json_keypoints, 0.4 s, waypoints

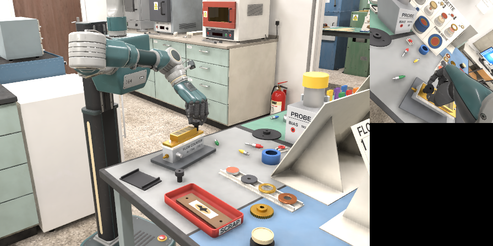R 451 -66 111, 0 0 -100, 100 -10 0, 9, tips 8 30 125, 21 64 125, 6 45 70, -9 41 62, -22 40 56. Base. Camera 1084 -1032 524, -54 77 -34, 82 57 -2
{"arm": {"points": [450.6, -66.4, 231.5, 436.0, -65.0, 111.5, 465.1, -67.8, 111.5], "thumb": [8.3, 30.1, 124.6], "index": [20.7, 64.1, 124.9], "middle": [6.2, 44.5, 69.8], "ring": [-9.5, 41.1, 62.0], "little": [-21.5, 40.5, 55.5]}, "base": [0.0, 0.0, 0.000]}

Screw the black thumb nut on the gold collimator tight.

{"arm": {"points": [450.4, -66.1, 231.9, 434.6, -64.7, 111.9, 466.2, -67.7, 111.9], "thumb": [16.1, 26.6, 124.6], "index": [14.4, 68.6, 125.1], "middle": [6.2, 44.5, 69.4], "ring": [-9.5, 41.1, 61.8], "little": [-21.1, 40.5, 55.1]}}
